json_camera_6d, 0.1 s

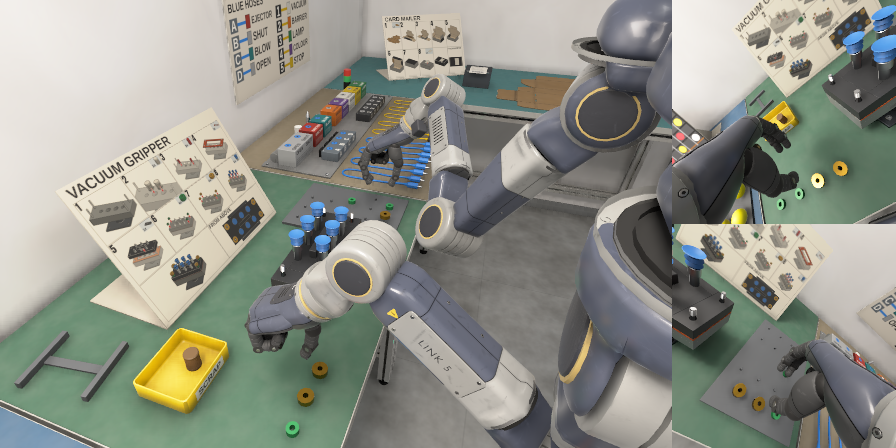R 106 -106 997, -1 83 56, -95 -19 27, 38, tips 15 21 125, 24 73 126, 6 73 125, -10 40 67, -22 39 60. L -68 172 601, 0 81 58, 92 23 -31, 37, tips 15 -21 124, 23 -72 125, 6 -73 126, -10 -40 66, -21 -39 60. Base. Camera 1411, 0 -82 -57
{"right": {"position": [0.106, -0.106, 0.997], "rotation": [-0.326, 0.528, -0.784, -0.945, -0.190, 0.266], "gripper": 0.038, "thumb": [0.015, 0.021, 0.125], "index": [0.024, 0.073, 0.126], "middle": [0.006, 0.073, 0.125], "ring": [-0.010, 0.040, 0.067], "little": [-0.022, 0.039, 0.060]}, "left": {"position": [-0.068, 0.172, 0.601], "rotation": [0.388, -0.535, 0.751, 0.922, 0.229, -0.313], "gripper": 0.037, "thumb": [0.015, -0.021, 0.124], "index": [0.023, -0.072, 0.125], "middle": [0.006, -0.073, 0.126], "ring": [-0.010, -0.040, 0.066], "little": [-0.021, -0.039, 0.060]}, "base": [0.000, 0.000, 0.000]}

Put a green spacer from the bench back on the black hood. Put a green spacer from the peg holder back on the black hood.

{"right": {"position": [0.119, -0.105, 1.022], "rotation": [-0.328, 0.538, -0.777, -0.945, -0.188, 0.268], "gripper": 0.027, "thumb": [0.015, 0.025, 0.123], "index": [0.023, 0.071, 0.125], "middle": [0.006, 0.071, 0.125], "ring": [-0.010, 0.040, 0.066], "little": [-0.021, 0.039, 0.059]}, "left": {"position": [-0.067, 0.196, 0.594], "rotation": [0.392, -0.529, 0.753, 0.920, 0.230, -0.317], "gripper": 0.027, "thumb": [0.015, -0.026, 0.123], "index": [0.023, -0.069, 0.125], "middle": [0.006, -0.070, 0.125], "ring": [-0.010, -0.040, 0.066], "little": [-0.021, -0.040, 0.059]}, "base": [0.000, 0.000, 0.000]}
